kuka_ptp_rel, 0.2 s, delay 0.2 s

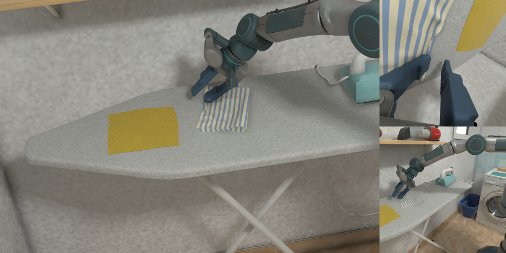R joints 60 84 33 41 34 12, 556 -731 915, 59 -28 -76, 77 -9 63, 28. Torso joints 316. Camera 722 575 1749, -8 -81 -58, -99 15 -7

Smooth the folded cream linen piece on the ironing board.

PTP_REL {A1 -0.49, A2 -0.78, A3 -0.77, A4 -5.67, A5 0.91, A6 5.72}
